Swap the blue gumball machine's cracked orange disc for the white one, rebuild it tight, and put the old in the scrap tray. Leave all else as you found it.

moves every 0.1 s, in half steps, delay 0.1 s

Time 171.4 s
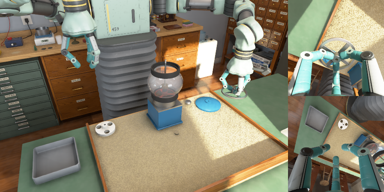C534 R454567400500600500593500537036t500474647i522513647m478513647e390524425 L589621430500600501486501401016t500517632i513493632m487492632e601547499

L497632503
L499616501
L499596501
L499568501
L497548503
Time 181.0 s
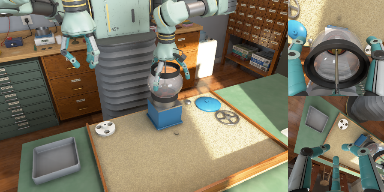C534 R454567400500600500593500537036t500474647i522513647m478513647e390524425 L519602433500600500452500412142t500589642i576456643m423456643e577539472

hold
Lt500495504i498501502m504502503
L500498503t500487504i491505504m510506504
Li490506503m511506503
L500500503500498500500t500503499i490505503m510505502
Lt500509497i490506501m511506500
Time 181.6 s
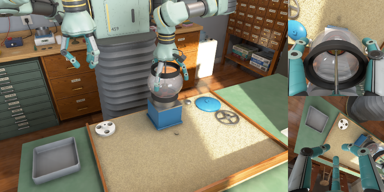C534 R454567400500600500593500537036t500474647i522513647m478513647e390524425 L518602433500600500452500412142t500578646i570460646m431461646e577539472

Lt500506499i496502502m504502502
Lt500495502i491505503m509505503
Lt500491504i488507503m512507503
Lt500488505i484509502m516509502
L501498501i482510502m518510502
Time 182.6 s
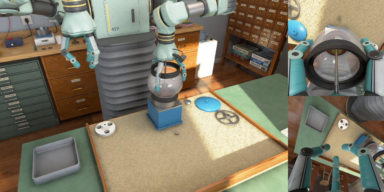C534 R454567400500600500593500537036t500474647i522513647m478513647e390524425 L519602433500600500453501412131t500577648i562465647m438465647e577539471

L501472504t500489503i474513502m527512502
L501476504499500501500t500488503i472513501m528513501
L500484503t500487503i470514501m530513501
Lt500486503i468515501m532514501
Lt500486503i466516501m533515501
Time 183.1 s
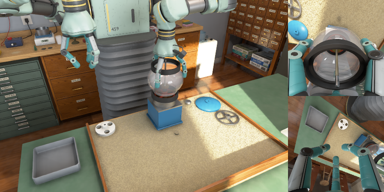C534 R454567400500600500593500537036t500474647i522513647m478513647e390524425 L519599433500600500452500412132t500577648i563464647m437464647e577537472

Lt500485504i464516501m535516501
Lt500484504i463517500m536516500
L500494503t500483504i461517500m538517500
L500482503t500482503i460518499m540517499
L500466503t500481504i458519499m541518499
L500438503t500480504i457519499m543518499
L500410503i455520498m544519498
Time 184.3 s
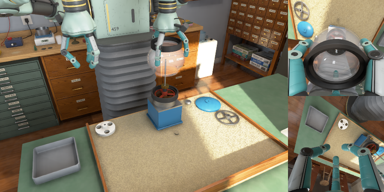C534 R454567400500600500593500537036t500474647i522513647m478513647e390524425 L518574433500600500453500412131t500576648i563464647m438464647e575522475

L517408495
L543434484500506500500
L571454470500510500500t500478504i451520497m548520497
L603472459500514500500
L622484451500516500500
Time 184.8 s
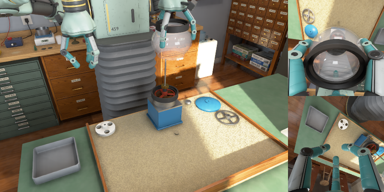C534 R453567400500600500593500537036t500474647i522513647m478513647e390524425 L525560430500600500449500414131t500576648i563463647m438464647e574511479

L634492448500518500500
L634496448499518499500t500480504i451521497
L627506453499518499500
L614520457499516499500
L595548463499514499500i450520496m549520496
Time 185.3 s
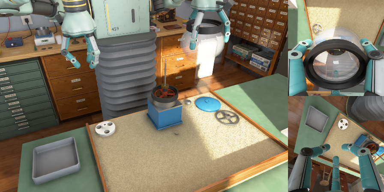C534 R454567400500600500593500537036t500474647i522513647m478513647e390524425 L549559419500600500440500420131t500576648i563463647m438464647e578511483

L577578470499512499500
L557606478t500481503m549519496
L540626487500506500500
L524638493
L513642499
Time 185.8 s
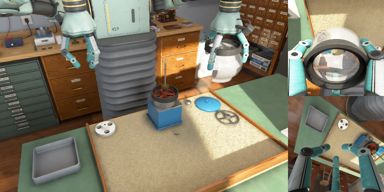C534 R454567400500600500593500537036t500474647i522513647m478513647e390524425 L563577413500600500435500424131t500576648i563463647m438463647e582520482

L504644504t500482504i449520496m550519496
L498644507
L496646507
L497646506t500483503e504600487
L500644503
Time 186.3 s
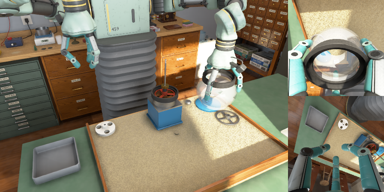C534 R454567400500600500593500537036t500474647i522513647m478513647e390524425 L563606413500600501434500425131t500576648i563463647m438463647e586537480

L503638503
L503620503
L503598506t500484504
L500570506
L500548506
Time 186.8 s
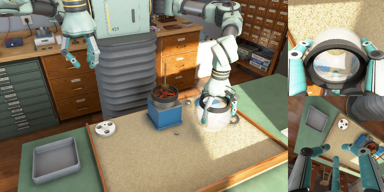C534 R454567400500600500593500537036t500474647i522513647m478513647e390524425 L564631413500600501434500425131t500576648i563463647m438463647e586554479

L500534503
L500524503
L499516501
Lt500485503i448520496m551518496
hold
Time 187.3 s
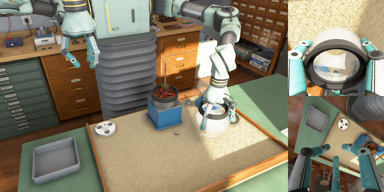C534 R454567400500600500593500537036t500474647i522513647m478513647e390524425 L564637414500600500434500425132t500576648i563463647m438463647e586558479

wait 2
Lt500493502i474511502m526511502
L499502504t500501500i500500501m500500501
Lt500502500i501499500m499499500
L499500504t500503500i502499500m498499500
L501488504t500503500i502499500m498499500
L501468504t500507498i507496499m492496499
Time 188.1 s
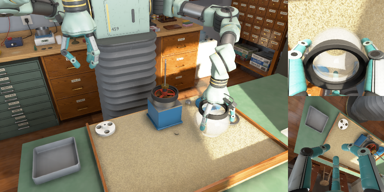C534 R454567400500600500593500537036t500474647i522513647m478513647e390524425 L564637413500600500434500425138t500579648i565461646m436462646e586559478

L501438504t500517491i515492494m485492494
L500406503t500518487i514493492m485492492
L497380503t500508493
L494360503500502500500t500500498
L493352504501508499500t500497502i502499499
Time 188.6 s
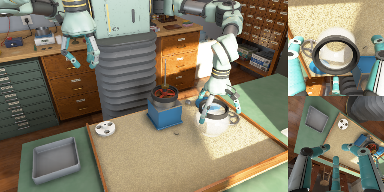C534 R454567400500600500593500537036t500474647i522513647m478513647e390524425 L564626413500600500434500425142t500598637i580454640m420453640e587551479

L489350505503516497500
L477354511506536494500
L464362518507558490500
L449380525509582486500
L436404531509600483500
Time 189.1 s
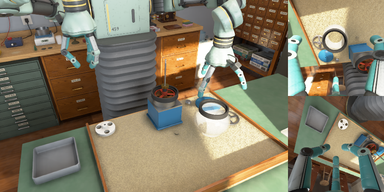C534 R454567400500600500593500537036t500474647i522513647m478513647e390524425 L561598414502600502424503436142t500595639i582452639m418452638e585533480

L429430536509610480500
L424448540506616477500
L424460540503618477500
L423464541498618477500
L424466540493618479500
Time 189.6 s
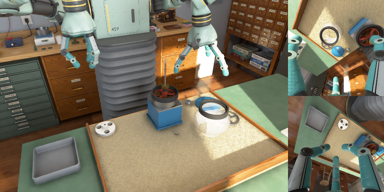C534 R454567400500600500593500537036t500474647i522513647m478513647e390524425 L549584421517599499401517502142t500595639i582452639m418452638e579518480

L427468540492618480500e494466514
L430470540488618481500
L429472541486618483500
L430470540483618486500
L431470538482618490500
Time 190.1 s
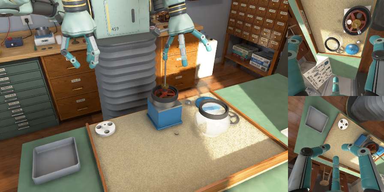C534 R454567400500600500593500537036t500474647i522513647m478513647e390524425 L535578427521595477435531569142t500594639i582452639m418452638e578510483

L436470537480614494500
L441472534480606497500
L451476530482588498500
L463482522486566500500
L477488514492540500500
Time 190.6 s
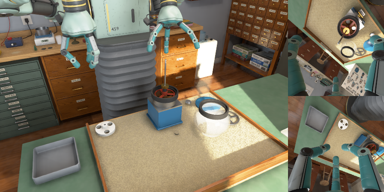C534 R454567400500600500593500537036t500474647i522513647m478513647e390524425 L522573433501590456499544590142t500594639i582452639m418452638e584509490

hold
L496496504
hold
hold
L500514503t500495503i496503503m503502503
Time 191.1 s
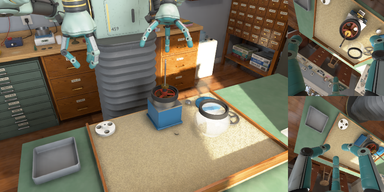C534 R454567400500600500593500537036t500474647i522513647m478513647e390524425 L519571434493588453514547587142t500594639i582452639m418452638e586510492

L500530503t500488508i489506508m510506508
L499548504t500488507i489506507
L499558504t500490504i489506505m512507505
L499564504t500492501i489507502m513508502
L500566503i490506501
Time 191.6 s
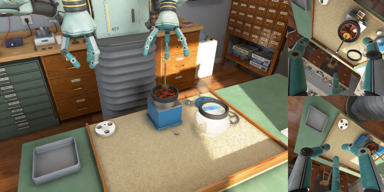C534 R454567400500600500593500537036t500474647i522513647m478513647e390524425 L519579434493588453514547587142t500581646i569460646m430459646e586514490

L500568500t500497500i490506500m510506500
L500566500t500496500i490506500m511506500
L501568501t500490500i490506500m511506500
L501568504t500490500i490506500m511506500
L500572506t500490500i490506500m511506500
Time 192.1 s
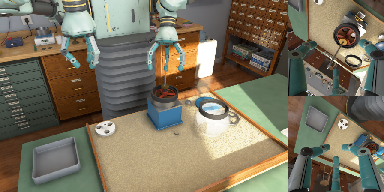C534 R454567400500600500593500537036t500474647i522513647m478513647e390524425 L519592434493588453514547587113t500570647i553469647m447469646e587522486

L499574504t500492500i490506500m511507500
L499572504t500492500i490506500m510506500
L500564503t500491500i490506500m510506500
L500550503t500490500i490506500m510506500
L500536503t500490500i489506500m510506500
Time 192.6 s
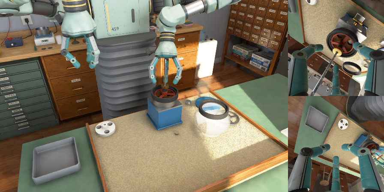C534 R454567400500600500593500537036t500474647i522513647m478513647e390524425 L519606434493588453514547587080t500556647i539478647m462478646e587531482

L500520503t500490500i489506500m510506500
Lt500488500i490505500m509505500
L501512496499500501500t500488501i495503500m504502500
L500508494t500488500i497502500m503502500
Lt500488500
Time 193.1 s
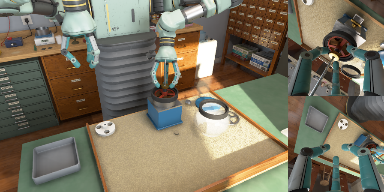C534 R454567400500600500593500537036t500474647i522513647m478513647e390524425 L519610434493589454515546587050t500538647i526485647m474485647e586535481

Lt500491497i486508494m514508495
Lt500498500i499500500m501500500
Lt500493498i492505497m508505497
Lt500484495i482510491m518511491
L500496503t500480492i476514486m524514486
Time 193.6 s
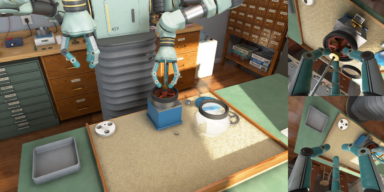C534 R454567400500600500593500537036t500474647i522513647m478513647e390524425 L519610434492588454514547587032t500526645i520489645m480488645e587535481

Lt500506503i506496502m495496502
Lt500512505i508493503m493494502
Lt500513505i509492503m492493502
Lt500505501i505495501m495496501
Lt500500499i500499500m499500500
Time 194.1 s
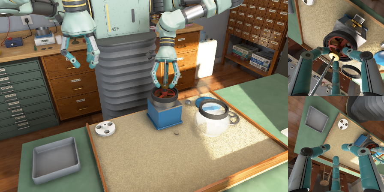C534 R454567400500600500593500537036t500474647i522513647m478513647e390524425 L519610435492588454514547587044t500530647i526485647m474485647e587535481

Li498501500m502501500
Lt500491500i492506500m508505500
L500498503500498500500t500489501i489507500m511506500
Lt500489500i488507499m511507499
Lt500498499i497502498m503502498
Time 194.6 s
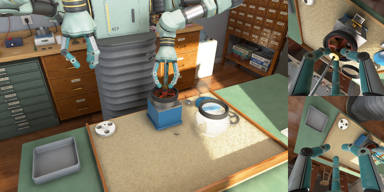C534 R454567400500600500593500537036t500474647i522513647m478513647e390524425 L519610434492588454514547587029t500521647i520489648m480488648e587535481

L500498503500496500500t500496497i490505494m510505494
Lt500490494i481510489m519510489
L500498503500496500500t500485492i475514485m524514485
Li476512486
L500496506500496500500
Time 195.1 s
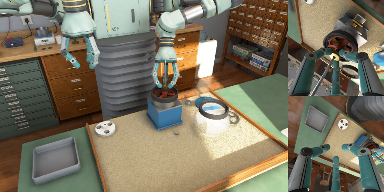C534 R454568399500600500593500537036t500474647i522513647m478513647e390524425 L519610434493588454512547587023t500517645i518492646m481490646e586535480

hold
L500496506500488500500
L499496504500474500500i476510486
L497496506500458500500
L496496504500448500500
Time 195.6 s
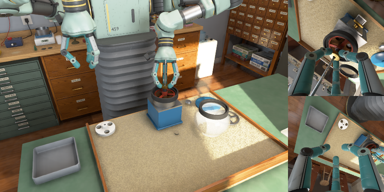C534 R454567400500600500593500537036t500474647i522513647m478513647e390524425 L519610434497588453505547588023t500517644i519492646m481489646e585535479

L496496504500444500500
L494496503499442499500t500488494i474507486m522511487
L494496500499442499500
L494496500499442499500i473503486
L494496500500444500500
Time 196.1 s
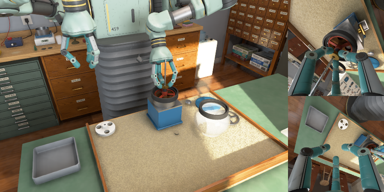C534 R454567400500600500593500537036t500474647i522513647m478513647e390524425 L518610434514588455474547584022t500516644i520496645m483489646e576534472

L496496499500444500500i472499487m521515486
L496496499500442500500
L497496497499442499500i473496489m521519484
L501496499499450499500t500490495i474493491m521520485
Li475491491m521522484
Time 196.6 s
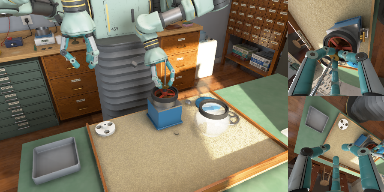C534 R453568399500600500593500537036t500474647i522513647m478513647e390524425 L517610434529589464445546570021t500514643i517500643m482485647e567534465

L506496503499482499500i475489492m521524484
L506498503t500492496m520525483
Lm520526483
hold
Lm519528482
Lt500496498i488498496m512514492
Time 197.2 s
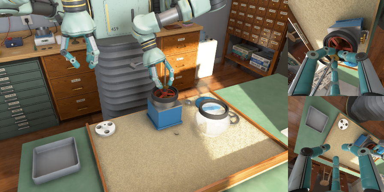C534 R453567400500600500593500537036t500474647i522513647m478513647e390524425 L517610434533588466439547564021t500514643i517500643m481485647e563534463

L506498503500496500500t500499500i499500500m501500500
Lt500501500i501499500m499499500
Lt500502500i502497501m497499500
Lt500504500i502496501m496499500
Lt500504500i502496501m496498500
L504498501i501496500m498499500
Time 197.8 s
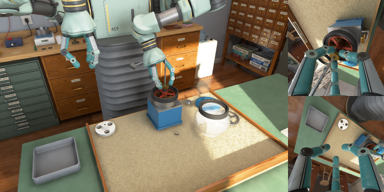C534 R454567400500600500593500537036t500474647i522513647m478513647e390524425 L517610434533588467438547563029t500518644i521500644m479483647e563534463

Li501497500
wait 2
Li499500500
hold
L501498501
L501500501
hold
Li500501500
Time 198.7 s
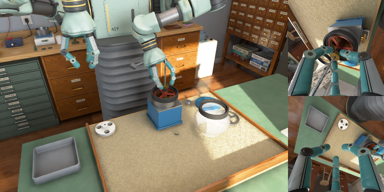C534 R454567400500600500593500537036t500474647i522513647m478513647e390524425 L518610434533588467438547563032t500520644i522497644m477482647e563534463

hold
hold
L501498501t500498503i493494503m507509499
Lt500494503i490496503m510511499
L500496500500498500500t500493502i495494502m510510499
Lt500500499i493499497m505504497
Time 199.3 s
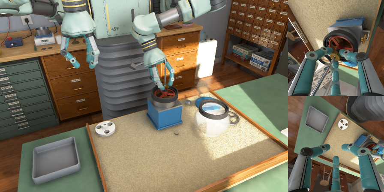C534 R453567400500600500593500537036t500474647i522513647m478513647e390524425 L518610434533588467438547563025t500518647i519494647m481487648e563534463

L501498501500496500500t500495495i486504492m513508492
Lt500489491i479508487m520512486
L501498504499496501500t500485491i477509486m523514485
hold
L500494506499496501500t500489494i481505491m518511489
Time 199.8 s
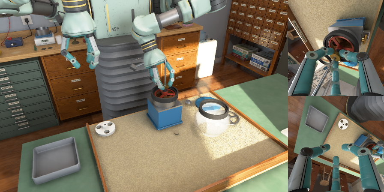C534 R454568399500600500593500537036t500474647i522513647m478513647e390524425 L518610433534588468437547561022t500518644i518496645m482488646e563534463

L499494504500494500500t500487494i480505490m520512488
L497494503500480500500t500486493i478506489m521513487e486512491
L497494503500466500500
L496494501500452500500m521514487
L494494500500446500500
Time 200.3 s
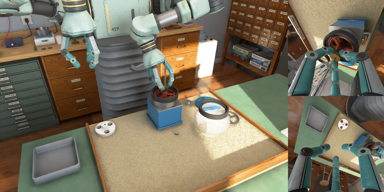C534 R454567400500600500593500537036t500474647i522513647m478513647e390524425 L518610433537588471430547554023t500518645i519497645m483487646e562535462

L496494499500444500500i477503489m519516487
L496494499500442500500
L497494497500442500500i477500491m519518487
L497494497500442500500
L499494499500442500500i479496493m520518486
